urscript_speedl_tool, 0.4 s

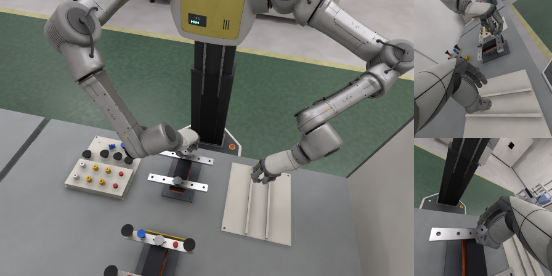R -39 744 491, 1 100 1, 66 -1 75, 21, tips 15 31 134, 26 67 135, 7 69 135, -11 47 60. L 240 726 388, 0 100 0, 98 0 18, 40, tips 14 -23 134, 26 -79 135, 7 -79 135, -11 -43 71. Base. Camera 860, 4 80 60, 100 -5 0

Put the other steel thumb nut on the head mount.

speedl(in_tool([-0.001, 0.000, 0.014, 0.00, 0.00, 0.00]), a=5) # right
rq_move(241) # right
set_thumb([0.000, 0.000, 0.000]) # right
set_index([0.000, 0.000, 0.000]) # right
set_middle([0.000, 0.000, 0.000]) # right
set_ring([0.000, 0.000, 0.000]) # right
speedl(in_tool([0.000, 0.000, 0.000, 0.00, 0.00, 0.00]), a=5) # left
rq_move(158) # left
set_thumb([0.000, 0.000, 0.000]) # left
set_index([0.000, 0.000, 0.000]) # left
set_middle([0.000, 0.000, 0.000]) # left
set_ring([0.000, 0.000, 0.000]) # left
set_base([0.000, 0.000, 0.000])
